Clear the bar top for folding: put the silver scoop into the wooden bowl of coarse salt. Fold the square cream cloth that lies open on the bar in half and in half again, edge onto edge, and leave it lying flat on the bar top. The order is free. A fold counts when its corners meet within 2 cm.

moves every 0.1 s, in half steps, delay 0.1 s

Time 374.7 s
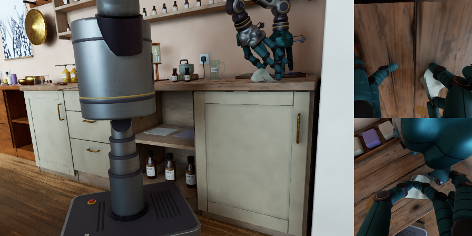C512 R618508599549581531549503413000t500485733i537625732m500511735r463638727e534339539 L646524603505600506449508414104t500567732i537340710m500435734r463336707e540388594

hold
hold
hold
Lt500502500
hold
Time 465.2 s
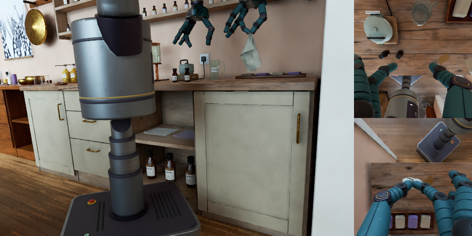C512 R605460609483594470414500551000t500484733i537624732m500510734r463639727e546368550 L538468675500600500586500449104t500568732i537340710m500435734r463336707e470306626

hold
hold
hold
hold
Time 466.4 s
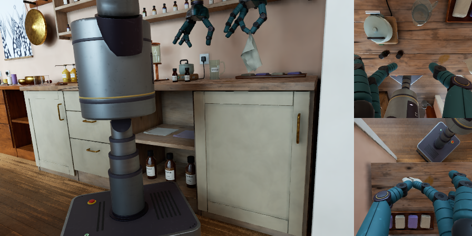C512 R605460609483594470414500551000t500484733i537624732m500510734r463639727e546368550 L538468675500600500586500449104t500568732i537340710m500435734r463336707e470306626

hold
hold
hold
hold
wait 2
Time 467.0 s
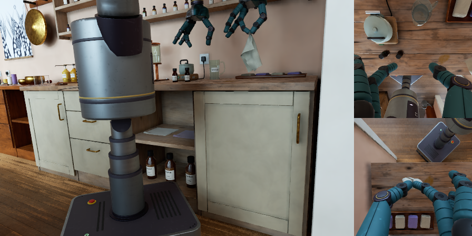C512 R605460609483594470414500551000t500484733i537624732m500510734r463639727e546368550 L538468675500600500586500449104t500568732i537340710m500435734r463336707e470306626

hold
hold
hold
hold
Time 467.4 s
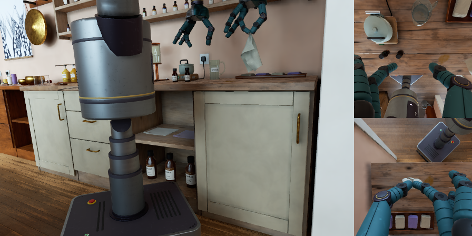C512 R605460609483594470414500551000t500484733i537624732m500510734r463639727e546368550 L538468675500600500586500449104t500568732i537340710m500435734r463336707e470306626

hold
hold
hold
hold
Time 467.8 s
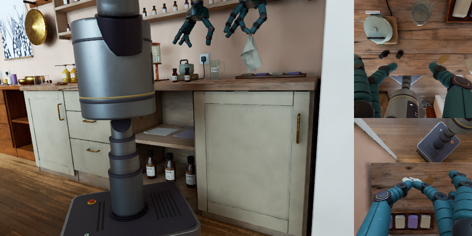C512 R605460609483594470414500551000t500484733i537624732m500510734r463639727e546368550 L538468675500600500586500449104t500568732i537340710m500435734r463336707e470306626

hold
hold
hold
hold
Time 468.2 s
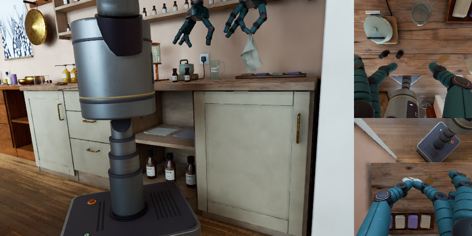C512 R605460609483594470414500551000t500484733i537624732m500510734r463639727e546368550 L538468675500600500586500449104t500568732i537340710m500435734r463336707e470306626

hold
hold
hold
hold
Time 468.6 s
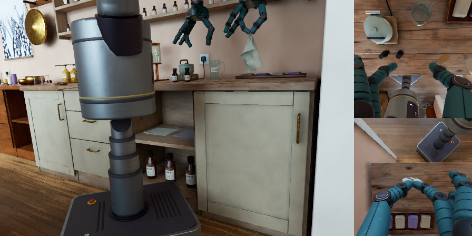C512 R605460609483594470414500551000t500484733i537624732m500510734r463639727e546368550 L538468675500600500586500449104t500568732i537340710m500435734r463336707e470306626

hold
hold
hold
hold
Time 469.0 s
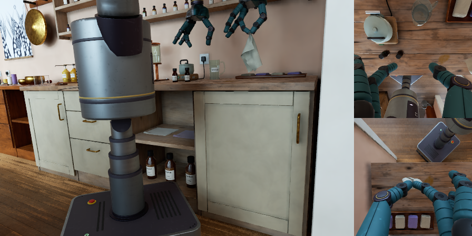C512 R605460609483594470414500551000t500484733i537624732m500510734r463639727e546368550 L538468675500600500586500449104t500568732i537340710m500435734r463336707e470306626

hold
hold
hold
hold
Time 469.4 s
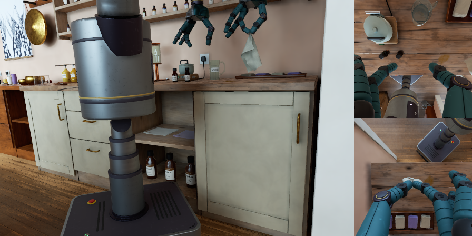C512 R605460609483594470414500551000t500484733i537624732m500510734r463639727e546368550 L538468675500600500586500449104t500568732i537340710m500435734r463336707e470306626

hold
hold
hold
hold
hold
